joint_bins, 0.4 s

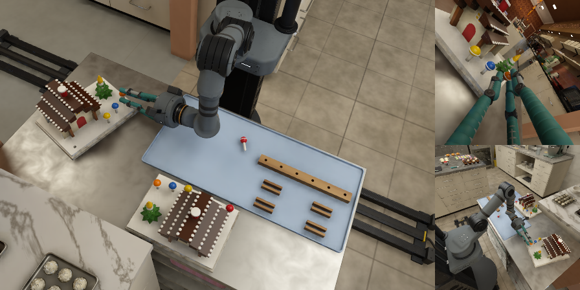R joints -23 14 52 127 -107 95 -121, 479 -182 72, -3 -98 -19, 2 -19 98, 22. Torso joints 655. Base. Camera 1060 332 1008, -50 -16 -85, -43 90 8

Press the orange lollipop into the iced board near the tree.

128 128 131 127 128 128 130 25 128 128 128 128
